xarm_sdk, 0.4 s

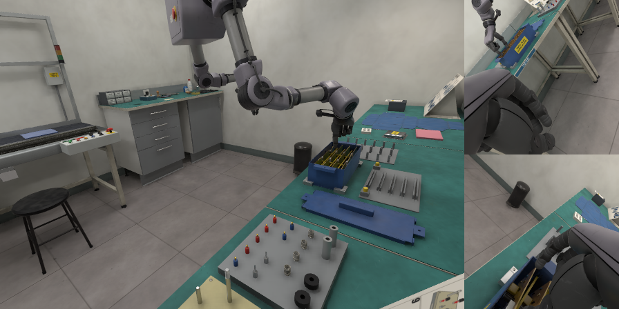R 465 -297 100, 5 5 -100, 75 66 7, 32, tips 15 14 124, 23 78 125, 5 44 74, -11 40 66, -27 38 59. L 407 324 133, 5 -9 -99, 10 99 -9, 8, tips 15 -35 124, 21 -58 125, 5 -58 125, -11 -40 66, -27 -38 59. Base. Camera -273 -985 427, 34 87 -36, 92 -39 -6
right.set_servo_cartesian([464.7, -296.7, 100.2, 175.8, -0.4, 131.1])
right.set_gripper_position(282)
right.move_thumb(14.8, 14.1, 124.4)
right.move_index(23.3, 78.0, 125.5)
right.move_middle(5.0, 43.9, 74.3)
right.move_ring(-11.3, 40.0, 65.8)
right.move_little(-27.0, 37.6, 59.1)
left.set_servo_cartesian([407.3, 324.3, 133.2, -174.9, 3.2, 174.4])
left.set_gripper_position(70)
left.move_thumb(15.0, -35.4, 124.2)
left.move_index(21.5, -58.5, 125.0)
left.move_middle(5.0, -58.3, 125.4)
left.move_ring(-11.3, -40.1, 65.6)
left.move_little(-27.1, -37.6, 59.2)
base.move(0.0, 0.0, 0.0)

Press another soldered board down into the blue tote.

right.set_servo_cartesian([465.0, -297.3, 98.1, 175.8, -0.5, 130.1])
right.move_thumb(15.1, 14.0, 124.5)
right.move_index(23.2, 78.6, 125.6)
right.move_middle(5.0, 43.7, 74.6)
right.move_ring(-11.3, 40.0, 65.7)
right.move_little(-27.0, 37.6, 59.0)
left.set_servo_cartesian([407.5, 324.1, 133.2, -174.9, 3.2, 174.4])
left.set_gripper_position(71)
left.move_thumb(14.7, -35.9, 124.2)
left.move_index(21.3, -58.5, 125.0)
left.move_middle(5.0, -58.4, 125.4)
left.move_ring(-11.4, -40.1, 65.7)
left.move_little(-27.6, -37.5, 58.8)
base.move(0.0, 0.1, 0.0)
